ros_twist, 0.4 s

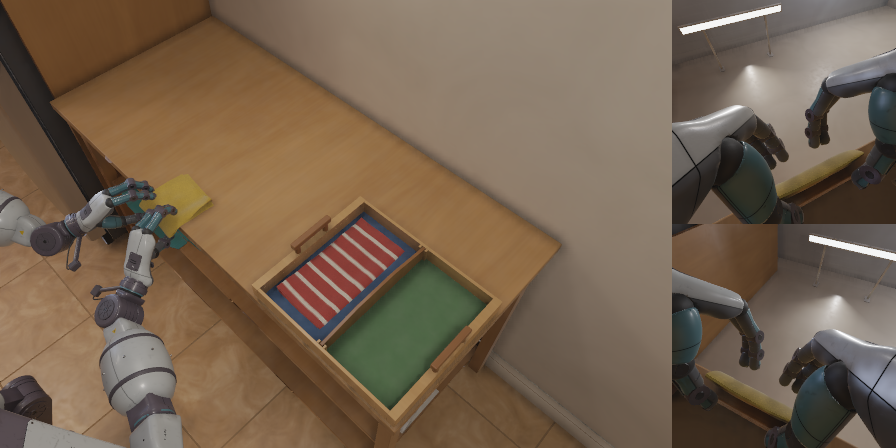R 632 57 3, 87 35 -34, 32 13 94, 60, tips 21 18 153, 30 98 155, 6 99 154. L 631 146 5, 88 -34 -34, -32 12 -94, 60, tips 21 -18 153, 30 -98 154, 6 -98 155. Base. Camera 370 -826 1114, 41 42 -81, 70 -71 -1

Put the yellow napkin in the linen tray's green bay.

right_twist: {linear: {x: 0.025, y: 0.009, z: 0.003}, angular: {x: 0.00, y: 0.00, z: 0.00}}
right_gripper: {position: 0.060}
right_thumb: {thumb_x: 0.000, thumb_y: 0.000, thumb_z: 0.000}
right_index: {index_x: 0.000, index_y: 0.000, index_z: 0.000}
right_middle: {middle_x: 0.000, middle_y: 0.000, middle_z: 0.000}
left_twist: {linear: {x: 0.026, y: -0.010, z: -0.001}, angular: {x: 0.00, y: 0.00, z: 0.00}}
left_gripper: {position: 0.060}
left_thumb: {thumb_x: 0.000, thumb_y: 0.000, thumb_z: 0.000}
left_index: {index_x: 0.000, index_y: 0.000, index_z: 0.000}
left_middle: {middle_x: 0.000, middle_y: 0.000, middle_z: 0.000}
cmd_vel: {linear: {x: 0.000, y: 0.000}, angular: {z: 0.000}}
